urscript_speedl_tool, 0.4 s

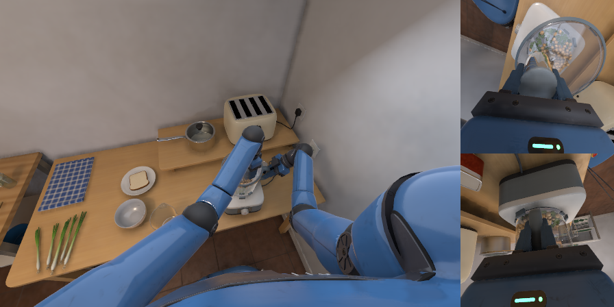R 177 793 481, -64 77 -4, 7 1 -100, 19. L 78 680 428, 0 100 0, -48 0 88, 53. Base. Camera 979, 0 79 61, 100 0 0

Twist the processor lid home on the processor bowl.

speedl(in_tool([0.000, 0.000, 0.000, 0.00, 0.00, 0.00]), a=5) # right
rq_move(254) # right
speedl(in_tool([0.018, 0.000, 0.000, 0.00, 0.00, 0.33]), a=5) # left
rq_move(138) # left
set_base([0.000, 0.000, 0.000])
